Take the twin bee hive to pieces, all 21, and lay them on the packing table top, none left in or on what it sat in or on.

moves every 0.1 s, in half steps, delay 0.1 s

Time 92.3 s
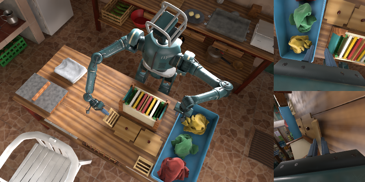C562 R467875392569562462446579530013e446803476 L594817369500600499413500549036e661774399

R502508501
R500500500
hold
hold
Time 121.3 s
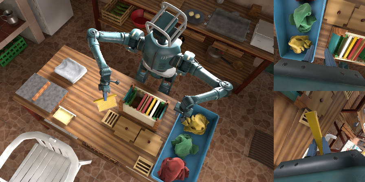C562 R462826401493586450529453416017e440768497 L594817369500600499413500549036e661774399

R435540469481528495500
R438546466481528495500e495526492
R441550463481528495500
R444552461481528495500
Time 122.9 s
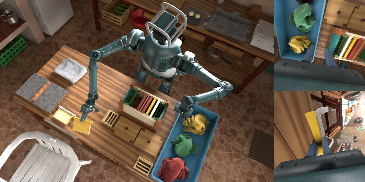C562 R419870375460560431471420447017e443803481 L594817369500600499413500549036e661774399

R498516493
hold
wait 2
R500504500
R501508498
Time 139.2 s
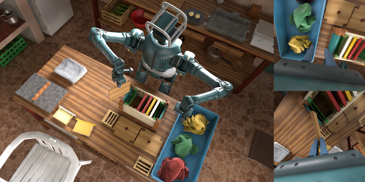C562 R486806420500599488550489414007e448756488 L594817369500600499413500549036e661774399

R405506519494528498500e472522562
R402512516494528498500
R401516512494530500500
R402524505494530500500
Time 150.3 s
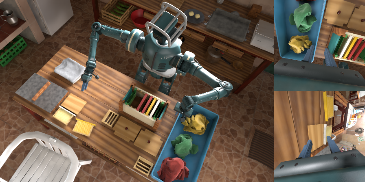C562 R417859438472567431489427433050e442796545 L594817369500600499413500549036e661774399

R554470488519472505500
R556470487519470505500
R556468487519470505500
R556468487519472505500
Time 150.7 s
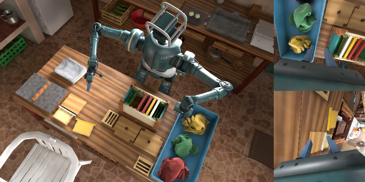C562 R428853436483576437506437423050e441797544 L594817369500600499413500549036e661774399

R556470489519472505500
R554470488519472507500
R553470490519472505500
R551470490519472505500
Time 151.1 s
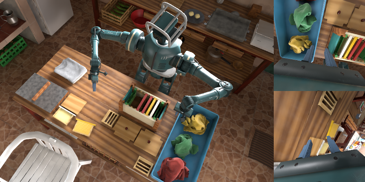C562 R440847433492583446526449418050e440803538 L594817369500600499413500549036e661774399

R552470488519472505500
R556470487519472505500
R563470488521472506503
R572474485521474506500
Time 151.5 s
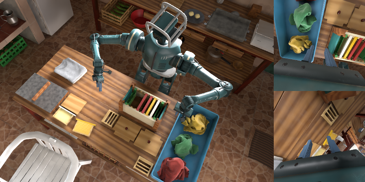C562 R451840431499590457544462419050e438810526 L594817369500600499413500549036e661774399

R580476481519474505493
R585482479518476505500
R590486479516478504492e510496405
R593492476514480503500e508474411
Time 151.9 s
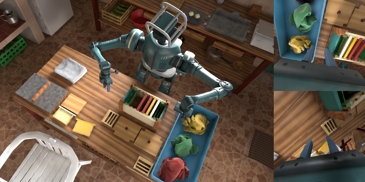C562 R467835427502595470560475424046e439813506 L594817369500600499413500549036e661774399

R593494476512482502497e511460414
R591498475512484502500e518458415
R589498474512484502497e524460415
R593500476510484502500e530458417
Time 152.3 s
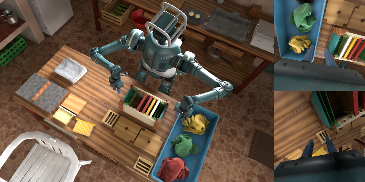C562 R486834422502598479570484431040e441807487 L594817369500600499413500549036e661774399

R595498476510484502500
R592498477510484502500e546460419
R590500479512484502495
R589498480509486504500e558470426
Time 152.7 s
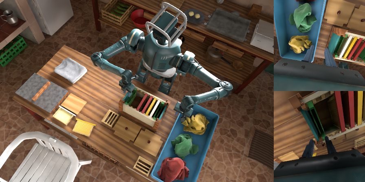C562 R506834417502599488578491439037e449799469 L594817369500600499413500549036e661774399

R593502480509484504496e564466428
R591504479510484502500
R583512480510486502500
R557528485508490501500
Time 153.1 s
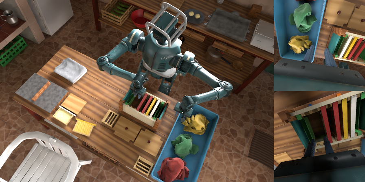C562 R527834412501600497586498448028e466792451 L594817369500600499413500549036e661775399

R531546491
R513550494500498500500
R503544497
R501534498
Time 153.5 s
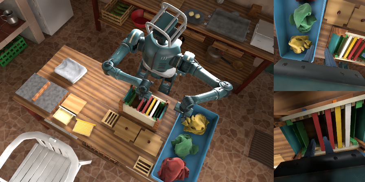C562 R533842410500600500587500451028e470796449 L594817369500600499413500549036e661775399

R499524497
R499512497
hold
hold
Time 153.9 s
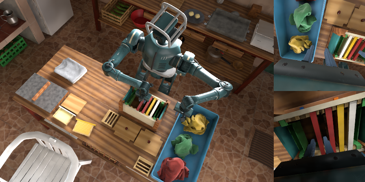C562 R533847409500600499587500451028e470798449 L594817369500600499413500549036e661775399

hold
R500504500
R502508501
R502510501
R502510501
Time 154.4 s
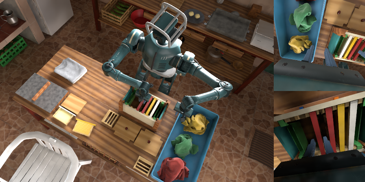C562 R533848409500600499587500451028e470799449 L594817369500600499413500549036e661775399

R500512500
R500512500
R501512498
R501510498
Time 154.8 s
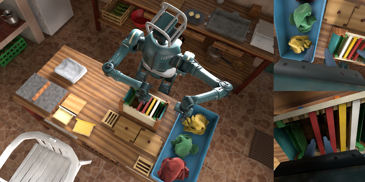C562 R533850409500600499587500451028e470800449 L594817369500600499413500549036e661775399

R501512498
R500512500
R502514501
R502512501
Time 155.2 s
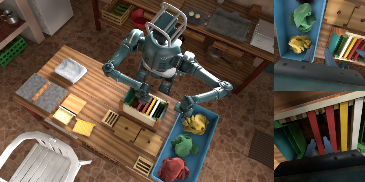C562 R533853409500600499587500451028e470801449 L594817369500600499413500549036e661775399

R500512500
R500510500
R500508500
hold
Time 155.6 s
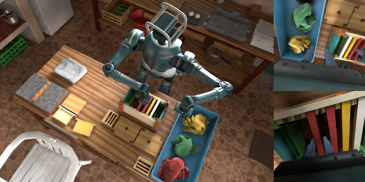C562 R533855409500600499587500451028e470803449 L594817369500600499413500549036e661775399

hold
hold
R500500500501500498472
hold
hold
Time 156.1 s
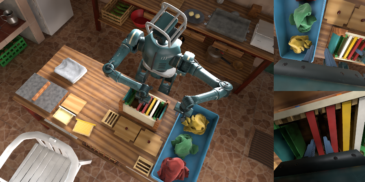C562 R533856409500600499587499451023e470803449 L594817369500600499413500549036e661775399

hold
hold
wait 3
R500492500 Le502490501
R500484500
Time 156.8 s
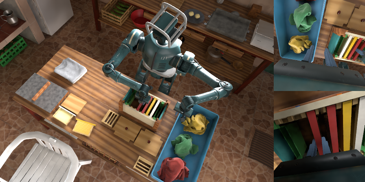C562 R533856409500600500587499451017e470803450 L594817369500600499413500549036e661775399

R500470500
R500456500
R498438499
R498430499
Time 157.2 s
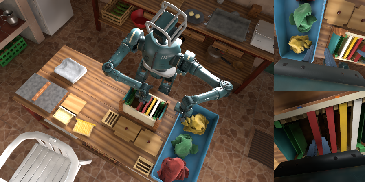C562 R533850409501600499587499451017e470799449 L594818369500600499413500549036e661774399

R502428501
R502430501
R502428501e505452498
R500428500e504436500
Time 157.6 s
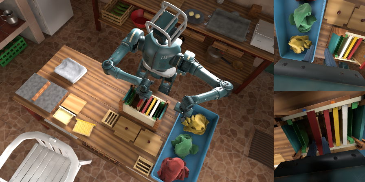C562 R533835409501600499587499451017e470792448 L594817369500600499413500549036e661774399

R500426500
R493432502e502440507
R467448509496508500500e472444528
R435474518490516498500
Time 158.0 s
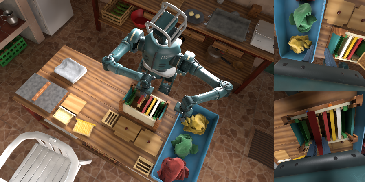C562 R533820409501600499587499451017e470779449 L594817369500600499413500549036e661774399

R412490522487522495500
R405494524487524495500
R405496524486524497500
R406498528486524497500
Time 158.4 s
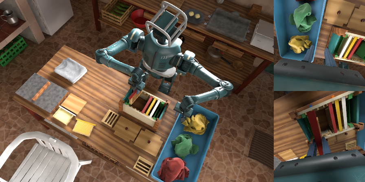C562 R517817414502600491580493440017e456777461 L594817369500600499413500549036e661774399

R405498530486522497500
R402498531486522497500e442510600
R402500531486524497500
R405502530486524497500
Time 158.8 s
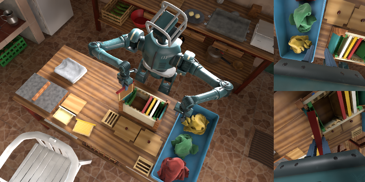C562 R497816420502598480568484429017e443780481 L594817369500600500413500549036e661773399

R406504528485524494500
R406506522485526494500
R411512515484528496500
R417522505482530497500
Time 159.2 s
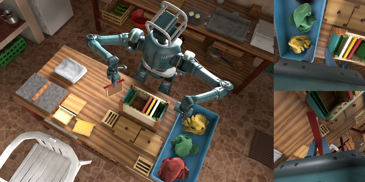C562 R477817426501595469554473420017e436784503 L594817369500600499413500549036e661773399

R429532494481530495500
R440538483481530495500
R452544475482530495500
R459550472482530495500
